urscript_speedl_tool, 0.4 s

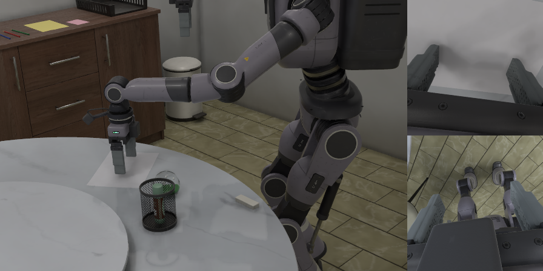R -70 454 1825, 0 100 0, 3 0 100, 94. L -241 737 1494, 1 100 1, 17 -1 98, 94. Camera 762, -1 41 91, 100 4 0

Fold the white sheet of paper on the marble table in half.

speedl(in_tool([0.000, 0.000, 0.000, 0.00, 0.00, 0.00]), a=5) # right
rq_move(0) # right
speedl(in_tool([0.003, -0.002, 0.044, 0.00, 0.00, 0.00]), a=5) # left
rq_move(0) # left
